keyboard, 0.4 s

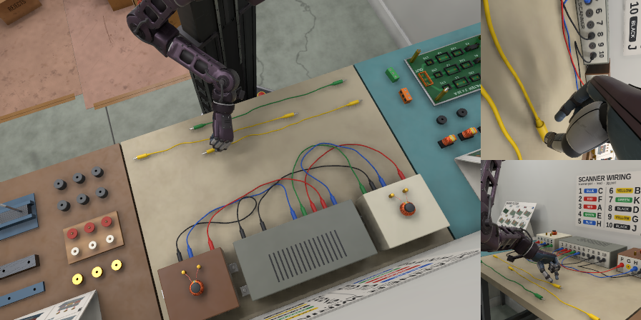R -120 933 405, -53 81 -24, 41 0 -91, 8, tips 13 24 104, 13 54 105, 5 36 63, -9 34 56, -18 33 50. Base. Camera 965, -5 93 36, 100 5 0

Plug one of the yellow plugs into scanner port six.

> a5 f13 w1 k1 e1 j1
